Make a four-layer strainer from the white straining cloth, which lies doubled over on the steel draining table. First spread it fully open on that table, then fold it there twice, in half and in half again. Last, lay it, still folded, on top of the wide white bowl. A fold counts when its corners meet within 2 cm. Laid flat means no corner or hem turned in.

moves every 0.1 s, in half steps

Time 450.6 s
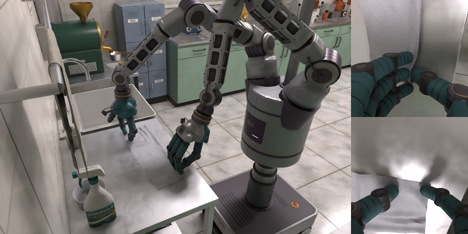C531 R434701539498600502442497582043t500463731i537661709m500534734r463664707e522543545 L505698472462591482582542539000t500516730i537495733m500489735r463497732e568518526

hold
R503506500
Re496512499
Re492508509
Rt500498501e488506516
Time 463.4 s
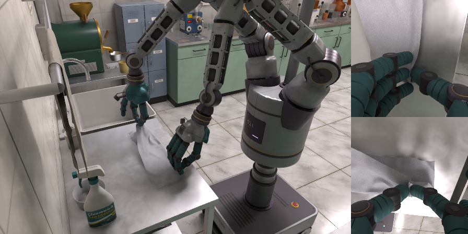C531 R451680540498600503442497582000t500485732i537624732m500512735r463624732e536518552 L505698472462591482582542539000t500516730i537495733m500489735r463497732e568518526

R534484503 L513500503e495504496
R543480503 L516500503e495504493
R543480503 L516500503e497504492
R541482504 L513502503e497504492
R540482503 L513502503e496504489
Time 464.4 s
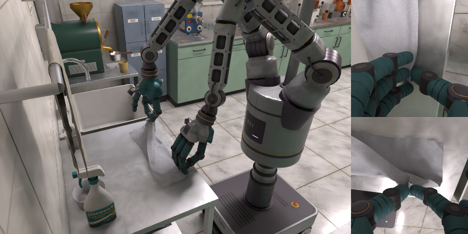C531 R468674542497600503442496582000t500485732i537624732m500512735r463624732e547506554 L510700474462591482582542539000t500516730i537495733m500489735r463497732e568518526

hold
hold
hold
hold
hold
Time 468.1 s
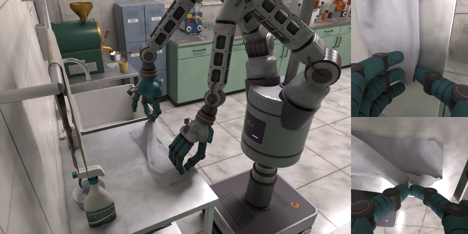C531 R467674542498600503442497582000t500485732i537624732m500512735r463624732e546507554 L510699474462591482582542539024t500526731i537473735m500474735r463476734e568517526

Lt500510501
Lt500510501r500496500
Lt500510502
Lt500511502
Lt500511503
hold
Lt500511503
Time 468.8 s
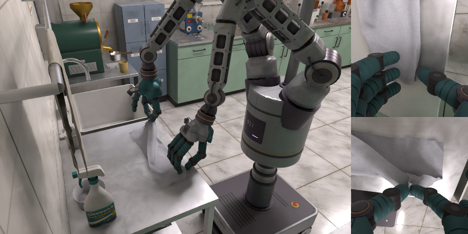C531 R467674542498600503442497582000t500485732i537624732m500512735r463624732e546507554 L509699474462591482582542539036t500532730i537468734m500468735r463468734e569517525

L507502501t500511504
L509502502t500512504
L511500502
L513498503t500512504
L513496503
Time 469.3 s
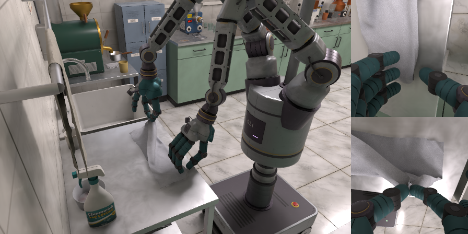C531 R467674542498600503442497582000t500485732i537624732m500512735r463624732e546507554 L511698475462591482582542539039t500535732i537468734m500468735r463468734e569516526

R501496498 L511492502
R493502496 L510478501t500509503
R484508494 L509464502t500506502
R478512492 L506454502t500497499
R475512492 L503452500t500492497
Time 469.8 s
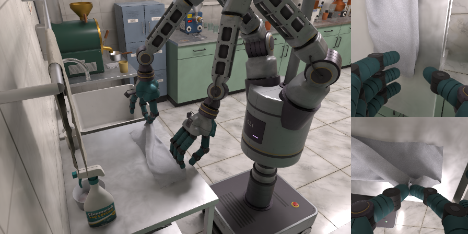C531 R464677541499600503442497582000t500485732i537624732m500512735r463624732e544510553 L512691475462591482582542539046t500542734i537468734m500468735r463468734e575510525

R478512494 L495456496501498498500t500492497
R481514494 L488462490507494495500t500494498
R482512493 L473466482511488491500
R485510493 L460466473513484488500
R487510494 L451466471515480486500
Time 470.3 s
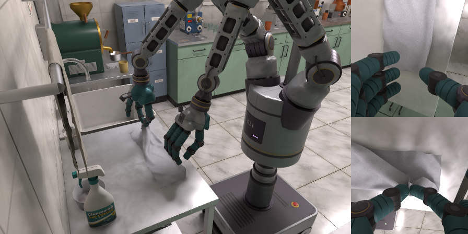C531 R458681539499600503442497582000t500485732i537624732m500512735r463624732e539515551 L506682472470594484580534549039t500535732i537468734m500468735r463468734e582501505

R487510494 L450468470517480486500e507510363
R490506496 L459474475515484489500e500518402
L479486490510492495500e499516441
L497494497504498501500e500510473
Le498504490
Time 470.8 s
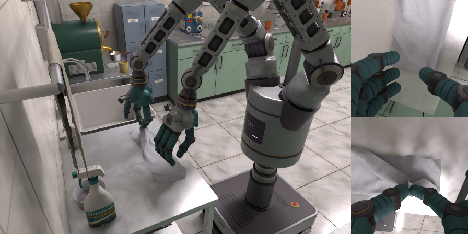C531 R456683539498600503442497582000t500485732i537624732m500512735r463624732e537517550 L499678468479597489577523559039t500535732i537468734m500468735r463468734e584503486

hold
hold
hold
hold
R502498501 L500498503
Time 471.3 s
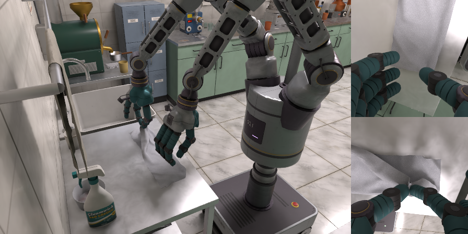C531 R456683539498600503442497582000t500485732i537624732m500512735r463624732e537517550 L499678468478597489577524559039t500535732i537468734m500468735r463468734e584503486

hold
R500498500
hold
hold
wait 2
Lt500503502i500495502m500497501r500495502
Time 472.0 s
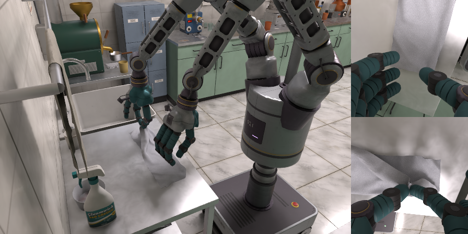C531 R456683539498600503442497582000t500485732i537624732m500512735r463624732e537518550 L499678468478597489577524559039t500535732i537468734m500468735r463468734e584503486

Lt500521507i500468507m500479505r500475505
Lt500548508i500420501m500454506r500430504
Lt500569502i500387478m500429500r500391483
Lt500564494i500404466m500442495r500405474
Lt500540493i500445470m500460493r500438470
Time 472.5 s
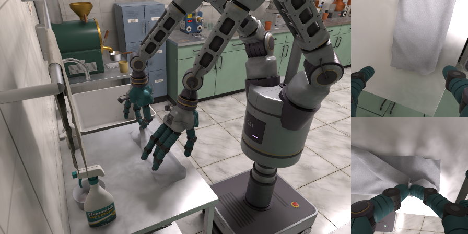C531 R456683539498600503442497582000t500485732i537624732m500512735r463624732e537518550 L499678468478597489577524559168t500597739i537358723m500401739r463364727e584503486

Lt500521494r500472480
Lt500510497i500492494m500492498r500487489
Lt500508497
Lt500505498r500495495
Lt500501499r500494495
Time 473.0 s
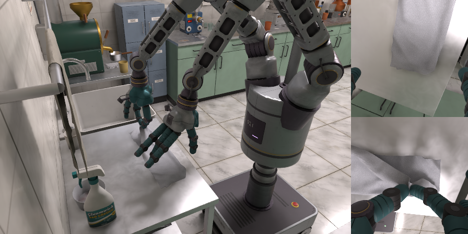C531 R456683539498600503442497582000t500485732i537624732m500512735r463624732e537518550 L499678468478597489577524559202t500619732i537336706m500384735r463340710e584503486

hold
Lr500496496
L498496499503492500500t500495500m500505500r500500499
L492498493504478498500t500489500m500510500
L486498488505466497500t500488500m500511500
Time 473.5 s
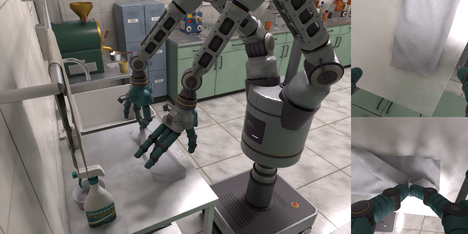C531 R456683539498600503442496582000t500485732i537624732m500512735r463624732e537518550 L498678468479597489573523565196t500614732i537336707m500389735r463337707e583504486

L484498488505462497500t500490500m500511500r500499500
L484498488507462498500t500492500m500511500
L486500488507464498500t500494500m500511500
L486498485506466500500t500494499m500510499
L486498488506466500500t500494499m500511499
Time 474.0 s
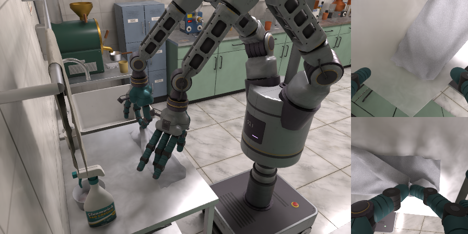C531 R456683539498600503442497582000t500485732i537624732m500512735r463624732e537517550 L494679465486599490546516588165t500601732i537336707m500407735r463335706e578508488

L488498490504466498500t500493500m500511500
L486498488505468497500t500492500m500512500
L486500488504468498500t500491500m500513500
L486500488506468500500t500491500m500512500
L488500490506470500500t500491500m500512500
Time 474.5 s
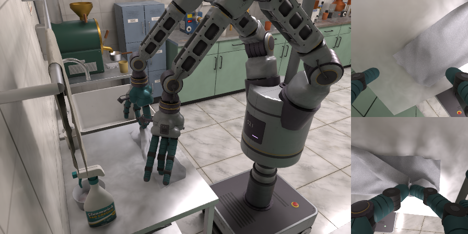C531 R456683539498600503442497582000t500485732i537624732m500512735r463624732e537517550 L490680462492599491516510598136t500590732i537336707m500425734r463336707e573512490

L489500488504472498500t500491500m500512500
L489500488504472498500t500490500m500512500
L489500491504472501500t500490500m500512500
L492500491504474501500t500489500m500512500
L492500491503476500500t500490500m500512500
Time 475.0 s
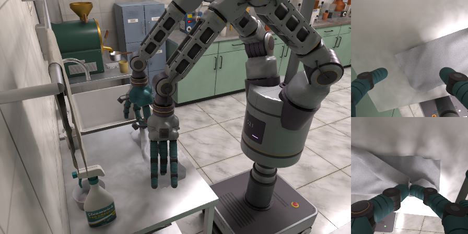C531 R456683539498600503442497582000t500485732i537624732m500512735r463624732e537517550 L486680459496600494489505599105t500577732i537336707m500443734r463336707e569517490

L492500491504478498500t500490500m500512500
L491500492504480498500t500489500m500512500
L494500492503480500500t500488500m500512500
L492500493503480500500t500488500m500511500
L494502495503482500500t500488500m500505500
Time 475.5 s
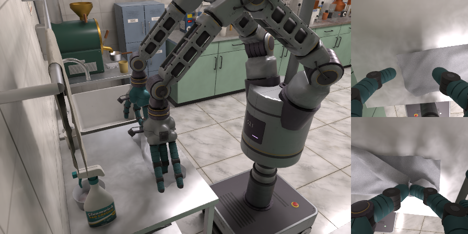C531 R456683539498600503442497582000t500485732i537624732m500512735r463624732e537517550 L484681457499600497469502595071t500561732i537336707m500461734r463336707e566521489

L494502495503486500500t500488500m500504500
L497502495503488500500t500488500
L497500495502488501500t500488500
L498500496502490501500t500487500
L500500497502492501500t500498499i500501501m500503499r500501500
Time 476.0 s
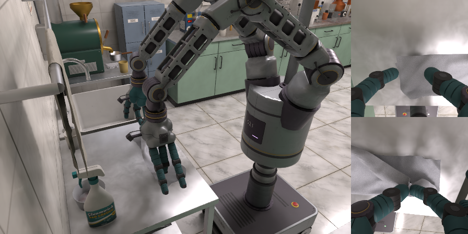C531 R456683539498600503442497582000t500485732i537624732m500512735r463624732e537517550 L482683456500600499457500590050t500544732i537336707m500465734r463336707e564523489

L500500497500494500500t500497499i500504504m500507498r500504503
L501502498500496500500t500496500i500500499m500500501r500500499
Lt500496500i500501500m500502500r500496496
L501500498t500493499i500502502m500505499r500497497
L501500498t500498500i500494495m500498500r500492493
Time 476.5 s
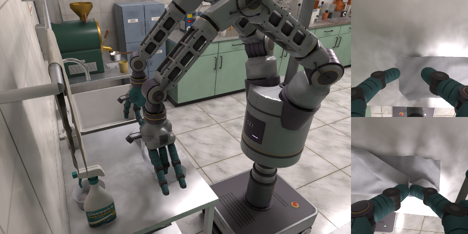C531 R456683539498600503442497582000t500485732i537624732m500512735r463624732e537517550 L482684456500600500454500589041t500538732i537343713m500469734r463344714e563525488

L503502500i500496496m500496501
L503502500i500494494
L502502501i500495495r500494494
L503502500i500494494
L503502500r500495496
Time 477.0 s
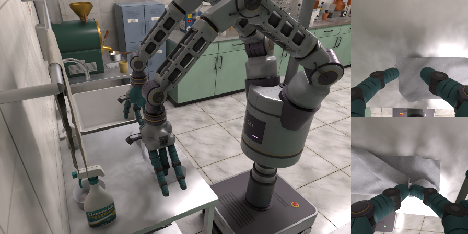C531 R456683539498600503442497582000t500485732i537624732m500512735r463624732e537517550 L482685456500600500455500589043t500537732i537342712m500466735r463340711e562525488

L503502500i500494494r500496496
L502502501i500493494r500496496
L502502501i500493494
L503502500
L503502500
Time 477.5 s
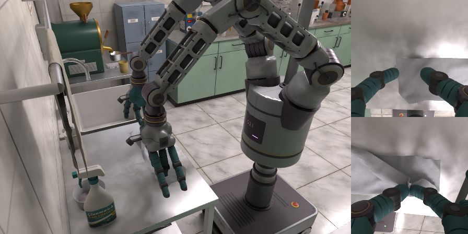C531 R456683539498600503442497582000t500485732i537624732m500512735r463624732e537517550 L482687456500600500455500589043t500537732i537337708m500466735r463336707e562526488

L503504500i500499499
L503504500
L503504500
L503504500
L503504500i500498498
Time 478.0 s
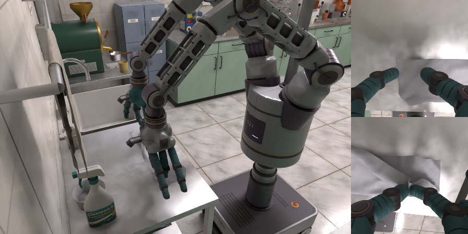C531 R456683539498600503442497582000t500485732i537624732m500512735r463624732e537517550 L482688456500600500455500589043t500537732i537338708m500466735r463336707e561527488

L503504500
L502504501
L502504501i500497497
L503504500
L503502500
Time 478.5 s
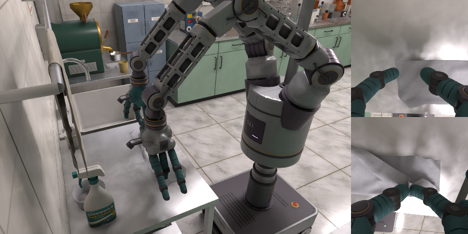C531 R456683539498600503442497582000t500485732i537624732m500512735r463624732e537517550 L482691456500600500455500589043t500537732i537339709m500466735r463336707e560528488

Li500496496
hold
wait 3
L504496498
hold
hold
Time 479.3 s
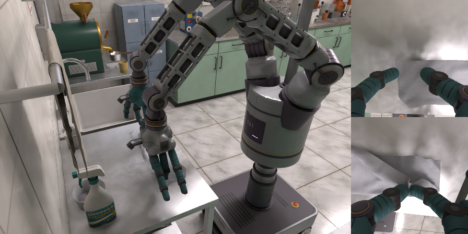C531 R456683539498600503442497582000t500485732i537624732m500512735r463624732e537517550 L482691456500600500455500589043t500537732i537339709m500466735r463336707e561528488

hold
hold
hold
hold
hold
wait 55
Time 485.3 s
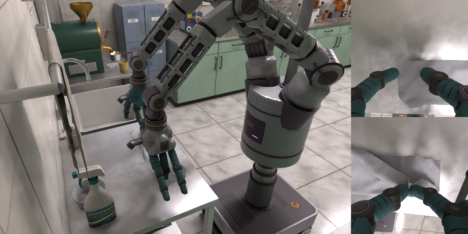C531 R456683539498600503442497582000t500485732i537624732m500512735r463624732e537517550 L482691456500600500455500589043t500537732i537339709m500466735r463336707e561528488

L502508504506500502500
L502522510510500506500
L503530508510500506500
L502526507509500505500
L502522507
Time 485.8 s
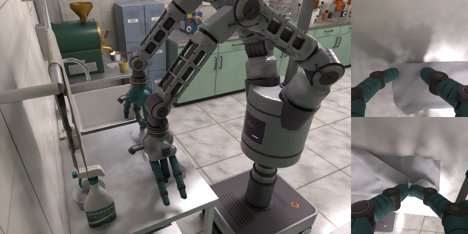C531 R456683539498600503442497582000t500485732i537624732m500512735r463624732e537517551 L482697458496600507455493589043t500537732i537339710m500466735r463336707e560531482

L503520503
L503516503502500501500
L503510500
L501504498
hold
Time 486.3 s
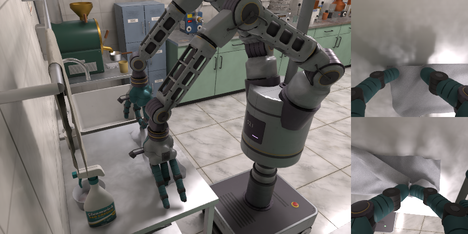C531 R456683539498600503442497582000t500485732i537624732m500512735r463624732e537517550 L482701458496600507455492589043t500537732i537339710m500466734r463336707e559533480

L492498493
L484498488m500499500
L475498483
L476498482m500498500
L484498488m500498501
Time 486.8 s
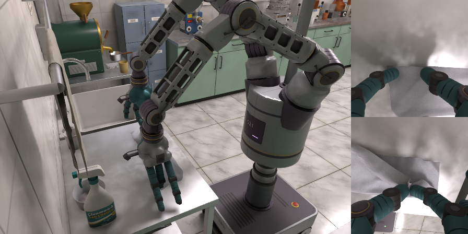C531 R456683539498600503442497582000t500485732i537624732m500512735r463624732e537517550 L476701454497600507455492589043t500537732i537339710m500466734r463336707e557537479

L494496495m500498501
L500492500
L502488501
L502478501
L502468501m500500499
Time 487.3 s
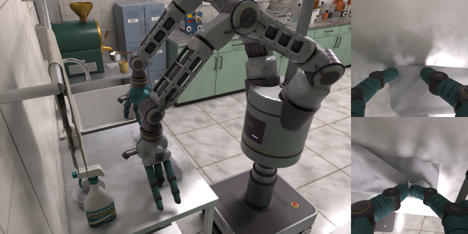C531 R456683539498600503442497582000t500485732i537624732m500512735r463624732e537517550 L476698454496600507455492589045t500537732i537339710m500464735r463336707e558537479

L503464500498500499500
L504466501494500498500m500501500
L506470502491500495500
L506474505488500492500
L503482503
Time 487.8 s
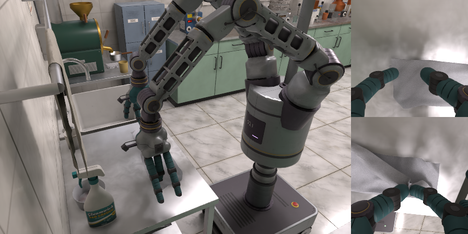C531 R456683539498600503442497582000t500485732i537624732m500512735r463624732e537517550 L476691455499600501455498589044t500537732i537339710m500465735r463336707e559532485

L502492501495500496500
R503496500
L503498500
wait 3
R502496501
L502496501
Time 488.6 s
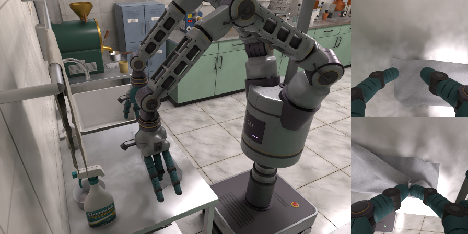C531 R456683539498600503442497582000t500485732i537624732m500512735r463624732e537517550 L477691454500600500454500589044t500537732i537339710m500465735r463336707e558533487

hold
hold
hold
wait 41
L510510506497504500500t500502500m500498500
L517524514496508499500
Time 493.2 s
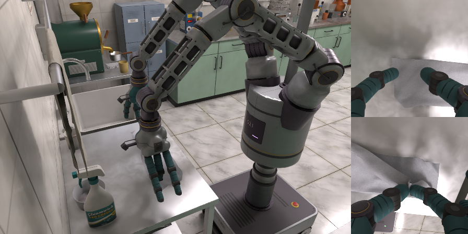C531 R456683539498600503442497582000t500485732i537624732m500512735r463624732e537517551 L477692455500600499456501590045t500538732i537339710m500464735r463336707e558533488

L521530518496508499500
L517526514496508499500
L513522509
L507518504
L504514501
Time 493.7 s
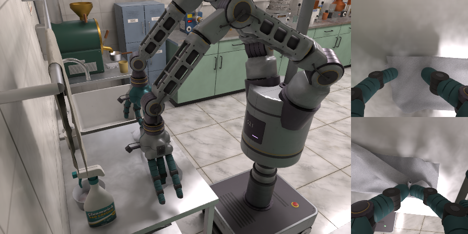C531 R456683539498600503442497582000t500485732i537624732m500512735r463624732e537517551 L480699458501600497460503592047t500539732i537339710m500463735r463336707e556535491

L503510500
L502508501
L501506498
L503502500
hold
